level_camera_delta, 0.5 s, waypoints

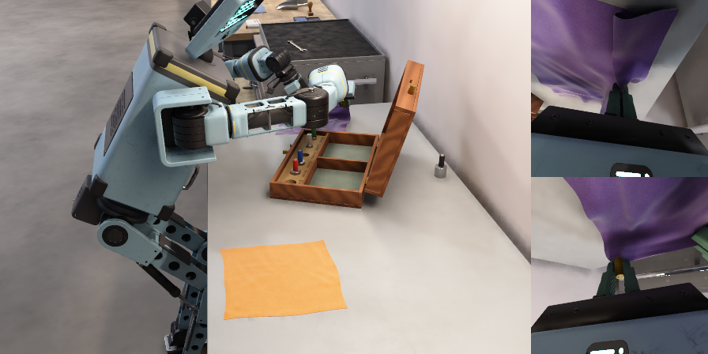R 252 733 1934, 31 70 64, -93 11 34, 14. L 131 767 1978, 52 85 -11, 20 0 98, 2. Base. Camera 794, -2 47 88, 100 4 0

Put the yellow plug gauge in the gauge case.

R515497492499504496486 L493503502501500504499 B500500500
